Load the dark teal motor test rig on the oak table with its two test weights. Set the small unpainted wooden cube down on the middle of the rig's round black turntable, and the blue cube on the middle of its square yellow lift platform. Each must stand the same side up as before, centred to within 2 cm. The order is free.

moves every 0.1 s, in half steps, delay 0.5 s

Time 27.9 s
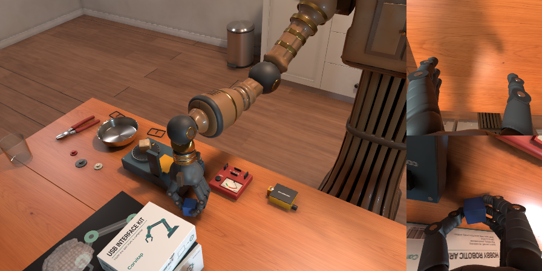C539 R478687403501596473597493478031t500476644i523523647m500525647r477518645e538633479 L600675322500600500418500557126t500576645i523426647m500426647r477426647e649628391

R488444578
R473458579501502497500
R459476577499502498500
R444496566
R438514551
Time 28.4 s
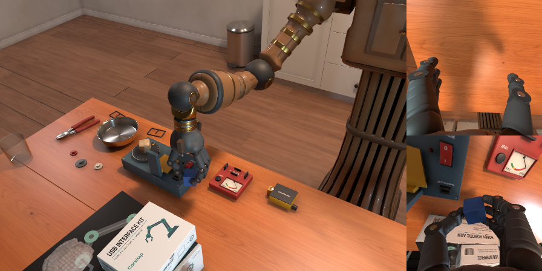C539 R479669417500597474597494475031t500477644i523523647m500525647r477517645e535638491 L600675322500600500418500557126t500576645i523426647m500426647r477426647e649628391

R443524533
R453530522
R467530511
R482526504
R492516502
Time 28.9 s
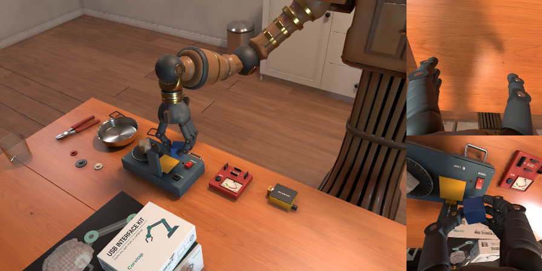C539 R468663437500596474596493474031t500476644i523523646m500525647r477516645e526634510 L600675322500600500418500557126t500576645i523426647m500426647r477426647e649628391

hold
hold
hold
hold
R500512500
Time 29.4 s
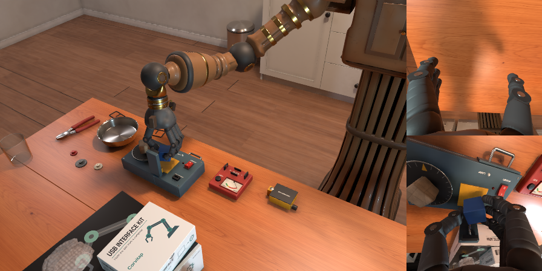C539 R458670441500596474596493474031t500476644i523523646m500525647r477516644e523630510 L600675322500600500418500557126t500576645i523426647m500426647r477426647e649628391

R500524500498500501500
R500524500
R501516502
hold
hold
hold
